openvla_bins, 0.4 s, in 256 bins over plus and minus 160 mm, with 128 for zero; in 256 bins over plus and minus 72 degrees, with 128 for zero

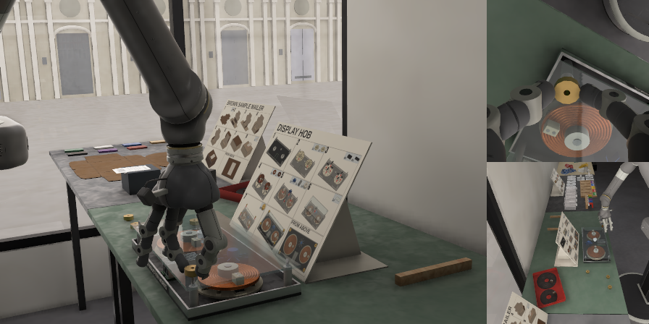R -88 172 951, 4 98 19, -76 -9 65, 23, tips 0 -25 175, 30 95 176, 0 21 177, -30 94 176. Base. Camera 1292, -4 -98 -19

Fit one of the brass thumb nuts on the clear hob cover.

128 133 129 128 128 128 14 128 128 128 128 128 128 128 128 128 128 128 128 128 128 128
